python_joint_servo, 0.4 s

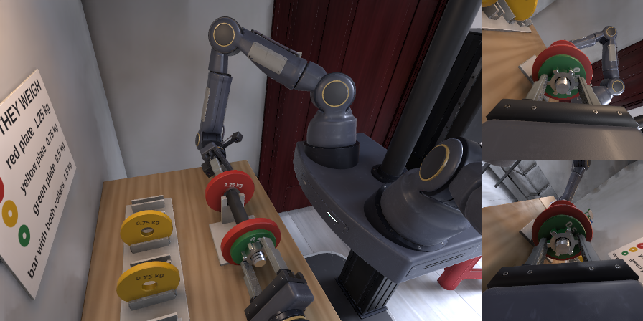R joints 26 59 -1 105 60 78 134, 401 -93 85, 0 100 0, 49 0 87, 57. L joints 50 61 25 102 38 68 -93, 402 132 85, 0 -100 0, -55 0 84, 57. Torso joints 529. Base. Camera 542 418 521, -27 -78 -57, -95 30 4
right.servo_j([0.449, 1.028, -0.013, 1.827, 1.049, 1.363, 2.341])
right.gripper.move(0.057)
left.servo_j([0.868, 1.070, 0.430, 1.772, 0.660, 1.194, -1.615])
left.gripper.move(0.057)
torso.move(0.529)
base.move(0.000, 0.000, 0.000)

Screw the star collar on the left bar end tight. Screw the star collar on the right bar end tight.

right.servo_j([0.445, 1.029, -0.018, 1.826, 1.052, 1.367, 2.380])
right.gripper.move(0.090)
left.servo_j([0.875, 1.077, 0.441, 1.767, 0.652, 1.191, -1.652])
left.gripper.move(0.090)
